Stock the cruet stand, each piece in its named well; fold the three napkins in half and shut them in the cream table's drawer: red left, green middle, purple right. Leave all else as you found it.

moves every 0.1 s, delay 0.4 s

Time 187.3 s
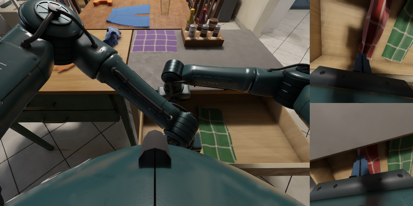C552 R521629340513598512599487499002e583563307 L522629292513598512599487499002e456536312 E500552

R489509501501501497500 L489508498500501496500e486505501
R488508501501500497500 L488508498500500497500e487504501
R488506501501500497500 L487506499500500497500
R488505501501500497500 L486505499500501498500
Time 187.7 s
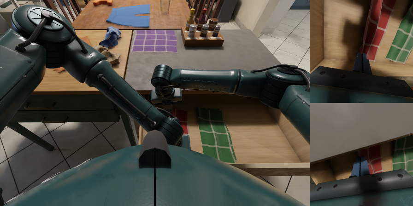C552 R516633340519597513598481498002e576565308 L517633293518597513598482498002e450538313 E500552

R489505501 L487505498500501498500
R490503501501500499500 L489503498
R492502501 L492501498
R494501501500500499500 L494501499499501499500
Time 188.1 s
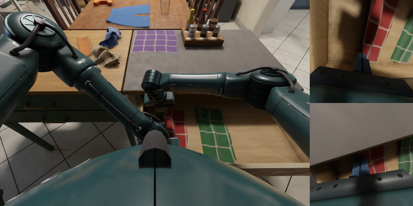C552 R511636340523596514597477497002e568567309 L512637293523596514597477498002e444541314 E500552

hold
R499500501
L500500498500500500500
hold
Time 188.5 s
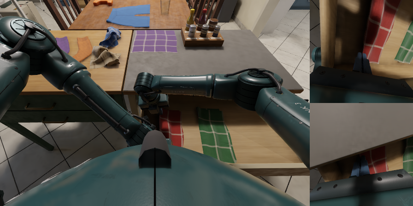C552 R506638340525596514597475497002e562568309 L507638292525596514597475497002e439542313 E500552

hold
R499500501500500500516 L498500498499501500516
R497500501 L497500498
R497500500 L496500500500500500500
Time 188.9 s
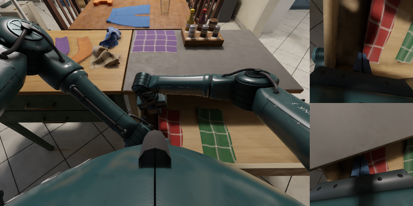C552 R505638340526596514597474497002e561568309 L506638292526596514597475497002e437543313 E500552

R497500499 L496500501
hold
hold
hold
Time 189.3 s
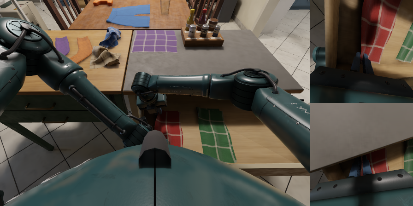C552 R505638340526596514597474497014e560568309 L505638292526596513597475497014e437543313 E500552

hold
R495500500500500501500 L495499500500500501500
R490498500 L491497500500500502500e497493500
R489492499500500503500e494499501 L490492500500500503500e499486500
R492486499500499505500e504497502 L492487499499499504500e502482500
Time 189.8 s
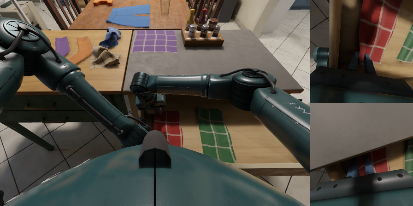C552 R504638340526596514597474497018e559568309 L504638292526596514597475497018e436543313 E500552

R495482500499499506500 L494482499499499505500e505478499
R497479500499499506500 L497479499499499506500
R499477500499499505500 L499477500499500506500
R499478499498500505500 L500478500498500506500
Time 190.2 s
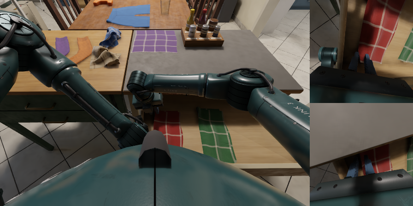C552 R500636340523596514597477497018e558568309 L501636292522597513597478497018e435540313 E500552

R500478500497500505500 L500478501497499505500
R502477501497500504500 L502478502497499504500
R503478501496500504500 L502478502497500504500e501480495
R502478502496499504500 L502479501496500504500e501482495
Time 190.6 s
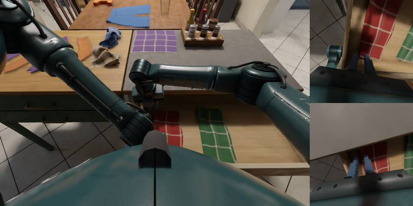C552 R499626339514598513599486499018e562564310 L500626292514598512599486499018e437529312 E500552

R502477502496499504500 L503478501496500504500e500485495
R502478501497500503500 L503478501496500504500e499487496
R502481501497500503500 L502481501497500504500
R502483501497500503500 L501483501497500503500
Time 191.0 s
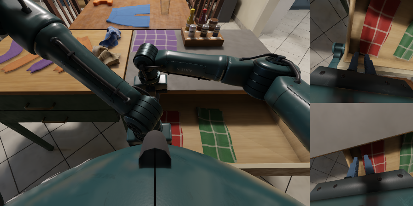C552 R500616340507599507600493499018e567560311 L500616292507599507600493500018e438520311 E500552

R502488501498500502500 L501487500498500502500
R501491501499500502500 L501490501499499502500
R500495500499500501500 L501495501499500501500
hold
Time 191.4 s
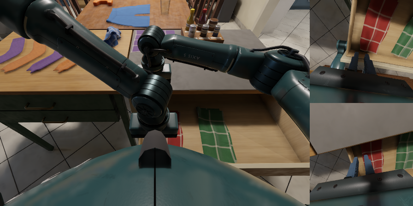C552 R501607340502600503600498500018e569556312 L501607293502600502600498500018e438514309 E500552

hold
hold
R507500503501500500540 L495496504500503500537
R515499507502500500540 L489491509500507500500
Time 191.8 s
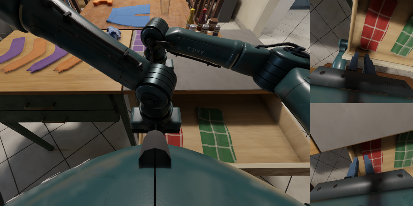C552 R501603340500600501600500500018e571555312 L502604293500600500600500500018e438513308 E500552

R522498512504500500540 L485486512500512500500
R526497515505500500540 L482483514500514500500
R530497516505500500540 L479482517501516500500
R532497517505500500540 L478483519501517500500
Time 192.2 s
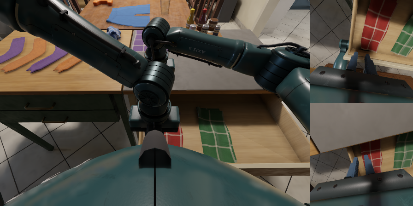C552 R503603341500600502600500500023e571555312 L500603294500600500600500497026e436513308 E500552

R533497517505500500540 L480487518500518500500
R534497518505500500540 L482490518500518500500e479500492
R533497518506500500537 L483494517500518501500
R533498517506500500500 L484496516500518501500
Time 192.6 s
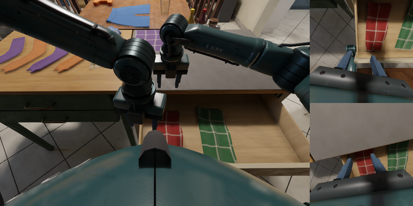C552 R515602348500600509600500500059e581554310 L492595301500600501597500475055e424511305 E500552

R533498517505500500500 L484497516500518500500
R533497517505500500500 L484497517500518500500
R533496517506500500500 L484498517500518500500
R533496517506500500500 L485498517500517500500
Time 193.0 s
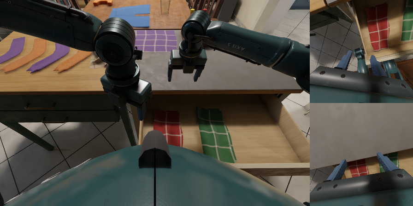C552 R530601356500599517600500500095e591552306 L484592308500600500586500449055e414511301 E500552

R533497517506500500500 L485498516500517501500
R533497517505500500500 L485498516501518501500
R534497517505500500500 L485497516501518500500e490502494
R533496517506500500500 L485497516500518500500e491501494
